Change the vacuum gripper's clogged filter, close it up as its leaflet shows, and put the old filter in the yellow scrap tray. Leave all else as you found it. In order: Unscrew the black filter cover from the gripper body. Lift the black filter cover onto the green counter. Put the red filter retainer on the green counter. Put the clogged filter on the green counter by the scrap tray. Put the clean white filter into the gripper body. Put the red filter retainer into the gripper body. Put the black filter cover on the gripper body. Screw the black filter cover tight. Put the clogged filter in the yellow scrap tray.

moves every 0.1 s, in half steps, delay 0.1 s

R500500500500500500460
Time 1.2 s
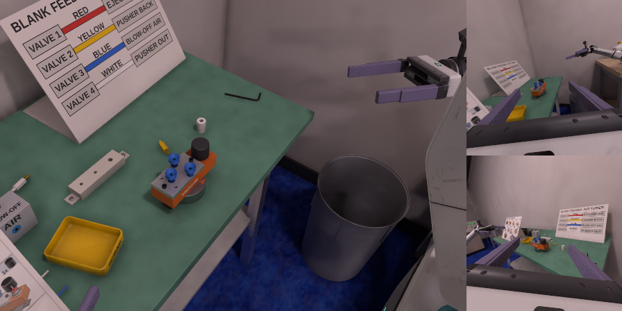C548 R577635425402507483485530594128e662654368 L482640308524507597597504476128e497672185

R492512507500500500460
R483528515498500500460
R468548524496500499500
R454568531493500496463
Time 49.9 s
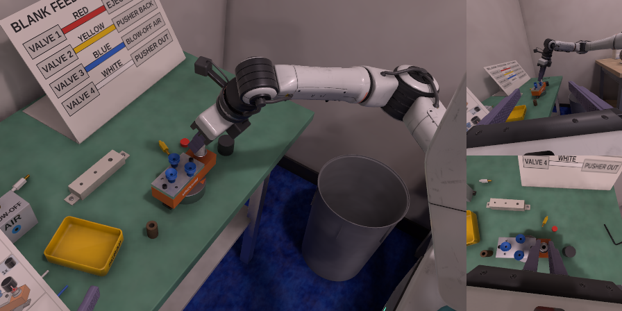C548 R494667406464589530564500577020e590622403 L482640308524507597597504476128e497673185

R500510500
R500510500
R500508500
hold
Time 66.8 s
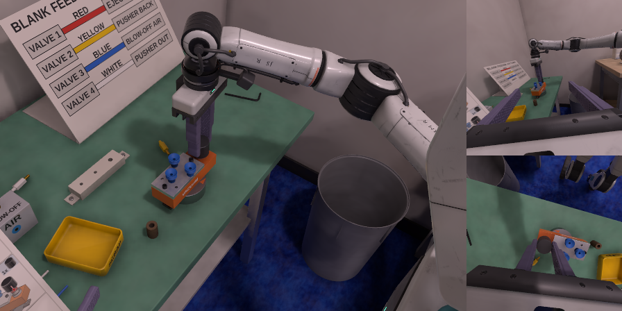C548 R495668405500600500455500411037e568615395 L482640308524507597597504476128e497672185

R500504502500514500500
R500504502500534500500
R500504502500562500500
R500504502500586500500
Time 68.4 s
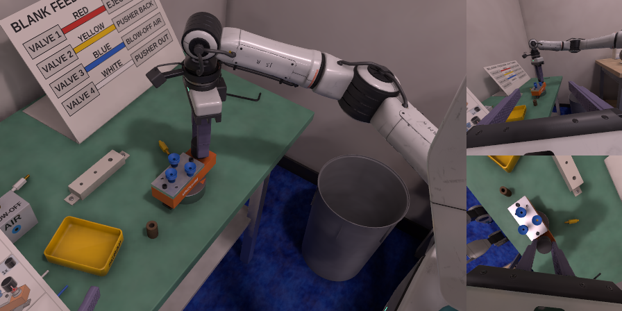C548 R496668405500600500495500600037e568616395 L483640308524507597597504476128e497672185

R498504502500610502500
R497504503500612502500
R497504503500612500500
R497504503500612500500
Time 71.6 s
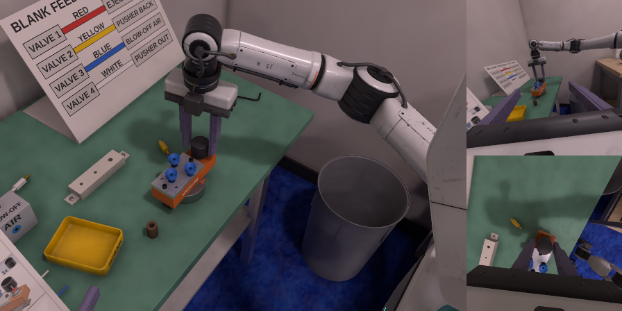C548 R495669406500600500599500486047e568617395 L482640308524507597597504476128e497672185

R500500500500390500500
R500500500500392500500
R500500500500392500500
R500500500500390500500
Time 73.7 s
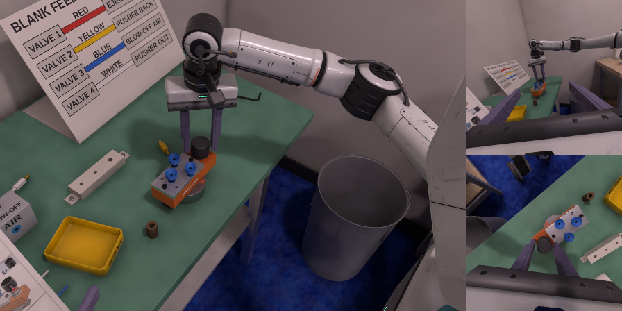C548 R495668406500600500402500481047e569615395 L482640308524507597597504476128e497672185

hold
hold
hold
R500500500500518500494
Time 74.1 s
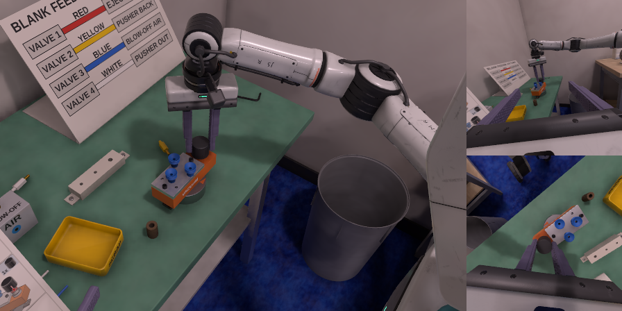C548 R495668406500600500402500482037e569615395 L482640308524507597597504476128e497672185

R500500500500562500500
R500500500500596500500
R500500500500606500500
R500500500500608500500
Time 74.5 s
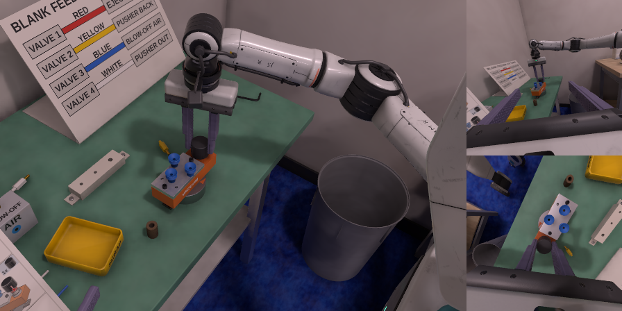C548 R495668406500600500405500532037e569616395 L482640308524507597597504476128e497672185

R498500500500610500500
R498500502500610500500
R498500502500610500500
R498500502500610502500
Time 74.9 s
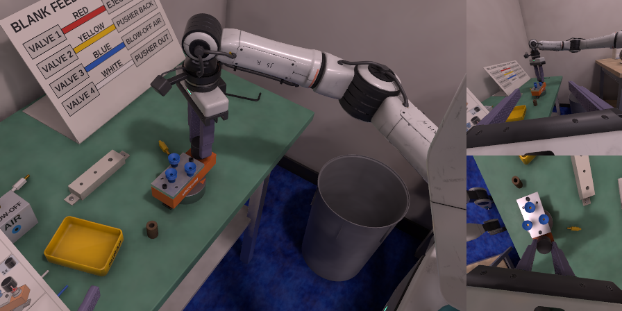C548 R496668405500600500460500592037e568616395 L482640308524507597597504476128e497672185

R498500502500610502500
R498500502500610502500
R498500502500610502500
R498500502500610502500
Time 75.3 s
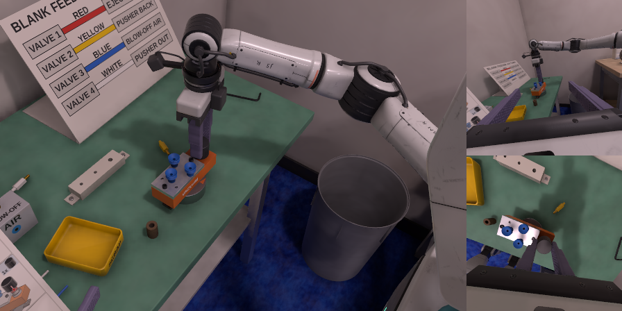C548 R496669405500600500551500586037e568617395 L482640308524507597597504476128e497672185

R497500503500610500500
R497500503500610500500
R499500504500610502500
R499500504502610502500
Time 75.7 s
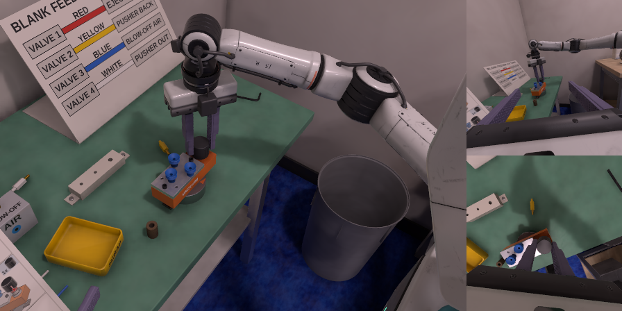C548 R495669405500600500598500520037e568617395 L482640308524507597597504476128e497672185

R499500504500610500500
R499500504500610500500
R499500504502610500500
R499500504502612500500
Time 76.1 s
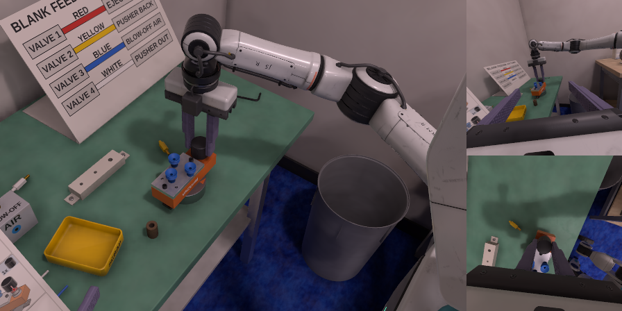C548 R495669405500600500587500450037e568617395 L482640308524507597597504476128e497672185

R499500504500612500500
R501500504500592500500
R502500502502550500500
hold
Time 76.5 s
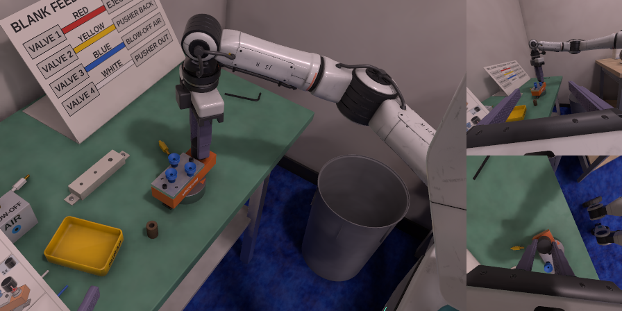C548 R495669405500600500530500405037e568618395 L482640308524507597597504476128e497672185

hold
R500500502500500500510
hold
hold
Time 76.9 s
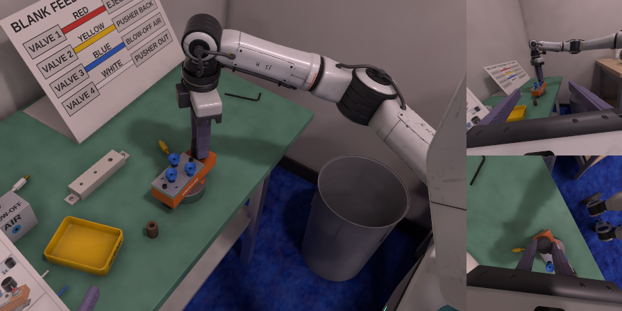C548 R495669405500600500529500404037e568618395 L482640308524507597597504476128e497672185

hold
R500500500500496500500
R500500500500462500500
R500500500500418500500
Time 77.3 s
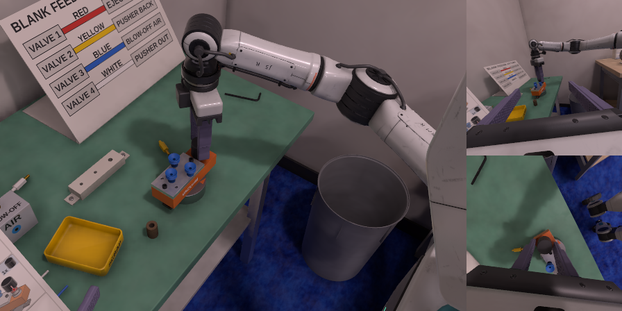C548 R495669406500600500534500406047e568618395 L482640308524507597597504476128e497672185

R500500500500396500500
R500500500502392500500
R500500500502390500500
R500500500500390500500
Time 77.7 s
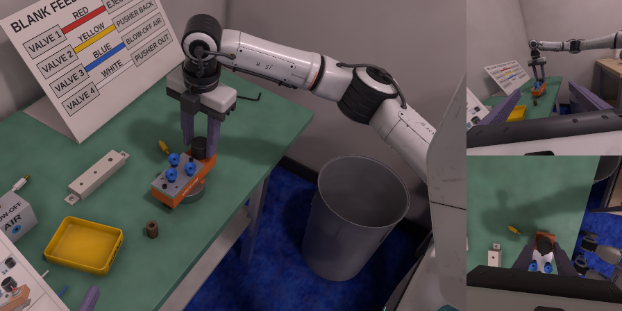C548 R495669406500600500594500466047e568617395 L482640308524507597597504476128e497672185

R500500500500390500500
R500500500500390500500
R500500500500390500500
R500500500500392500500
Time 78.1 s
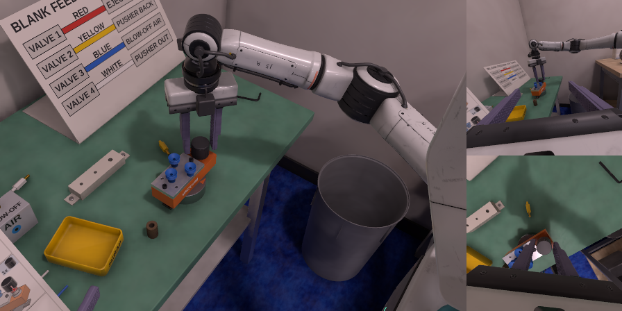C548 R495669406500600500588500547047e568617395 L482640308524507597597504476128e497672185

R500500500500392500500
R500500500500390500500
R500500500500390500500
R500500500500390500500
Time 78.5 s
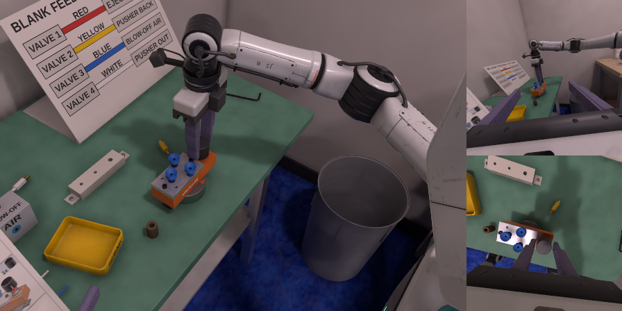C548 R495669406500600500534500594047e568617395 L482640308524507597597504476128e497672185

R500500500500390500500
R500500500500392500500
R500500500500392500500
R500500500500390500500
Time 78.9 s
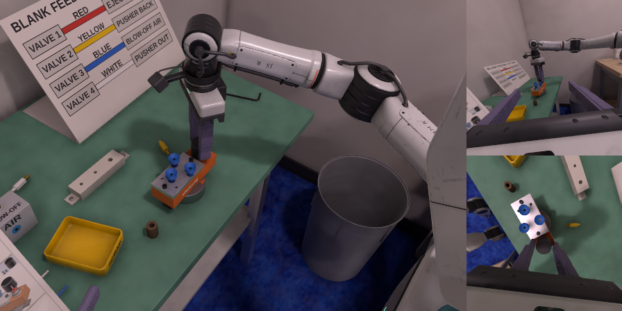C548 R495669406500600500445500583047e568616395 L482640308524507597597504476128e497672185

R500500500500390500500
R500500500500390500500
R500500500500390500500
R500500500500394500500
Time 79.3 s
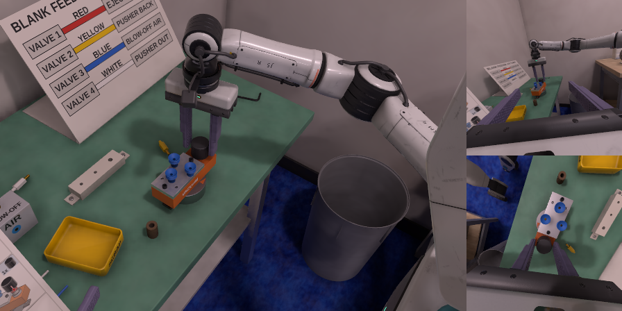C548 R495669406500600500401500514047e569616395 L482640308524507597597504476128e497672185

R500498500500428500500
R500498500500472500500
R500500500
R500500500500500500486
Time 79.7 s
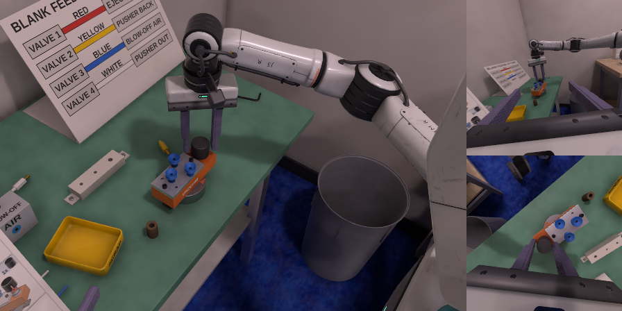C548 R495669406500600500402500482047e569616395 L482640308524507597597504476128e497672185

hold
hold
hold
R500500500500504500500
R500500500500538500493
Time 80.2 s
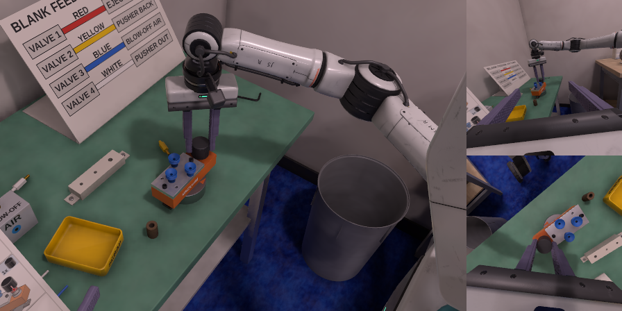C548 R495669406500600500402500482037e569616395 L482640308524507597597504476128e497672185

R500502500500582500504
R500502500500604500500
R498502500500608500500
R498502500500610500500
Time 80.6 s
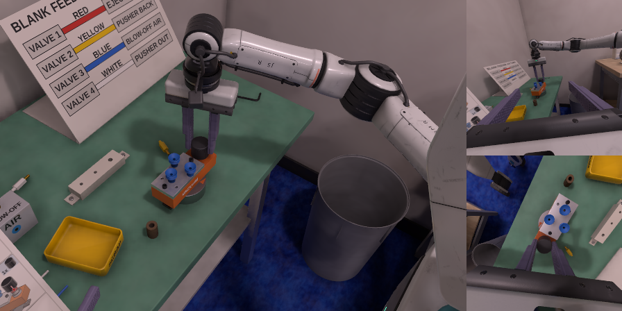C548 R496669406500600500405500532037e569616395 L482640308524507597597504476128e497672185

R498502500500610500500
R498502500500610500500
R498502502500610500500
R498502502500610500500
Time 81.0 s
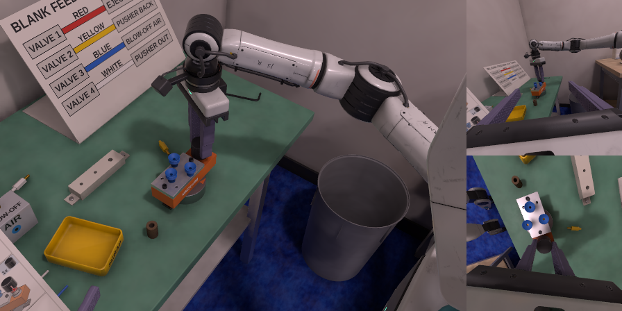C548 R496669405500600500470500596037e568616395 L482640308524507597597504476128e497672185

R498502502500610502500
R498502502500610502500
R497502503500610502500
R497502503500610500500
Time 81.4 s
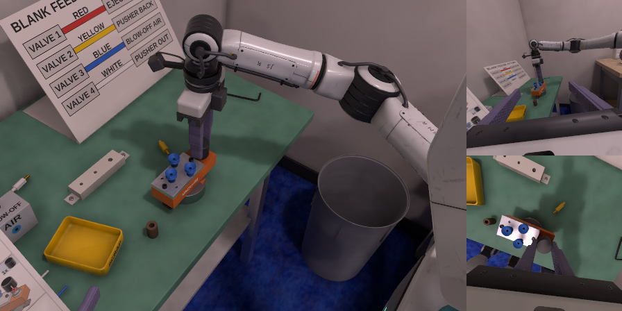C548 R496669405500600500542500591037e568617395 L482640308524507597597504476128e497672185

R497502503500610500500
R497502503500610502500
R497502503502610502500
R499502504500610500500
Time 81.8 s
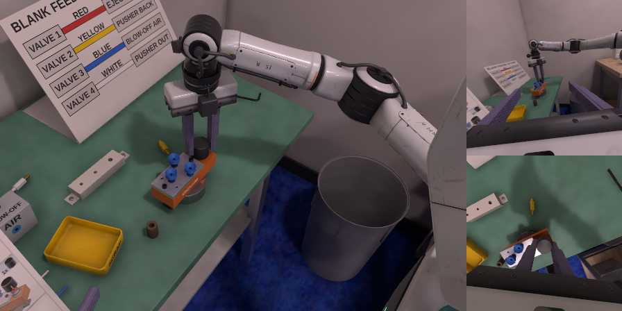C548 R496669405500600500595500530037e568617395 L482640308524507597597504476128e497672185

R499500504500610500500
R499500504502610500500
R499500504500610500500
R501500504500610500500
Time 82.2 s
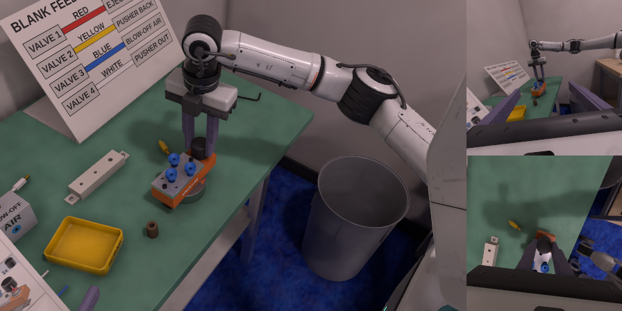C548 R495669405500600500581500441037e568618395 L482640308524507597597504476128e497672185

R501502504500608500500
R501500504500574500500
hold
hold
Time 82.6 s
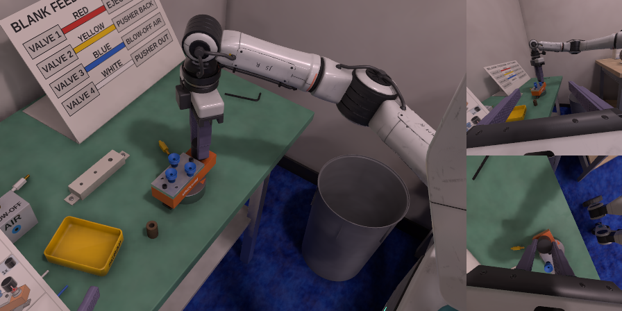C548 R495669405500600500530500405037e568619395 L482640308524507597597504476128e497672185

hold
R502500502500500500510
hold
hold
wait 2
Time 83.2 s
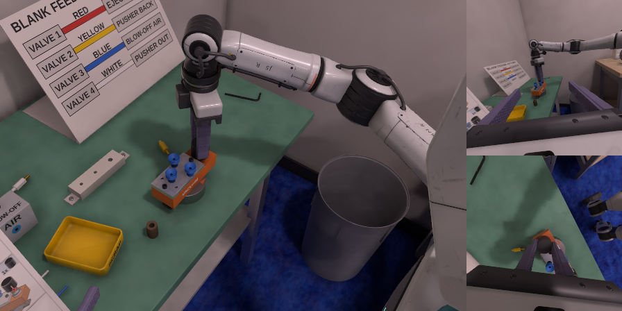C548 R495669405500600500529500404045e568619395 L482640308524507597597504476128e497672185

R500500500500500500500
R500500500500482500500
R500500500500440500500
R500500500500406500500
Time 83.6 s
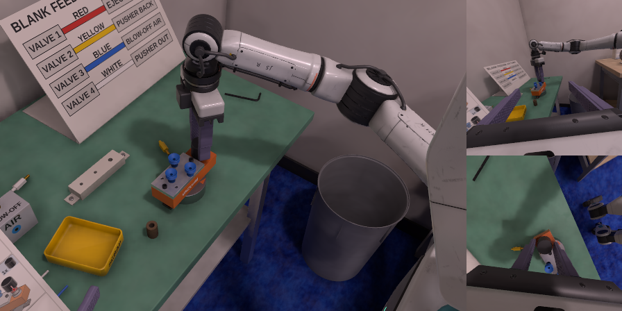C548 R495669406500600500548500412047e568618395 L482640308524507597597504476128e497672185

R500500500500392500500
R500500500502390500500
R500500500502390500500
R500500500500390500500
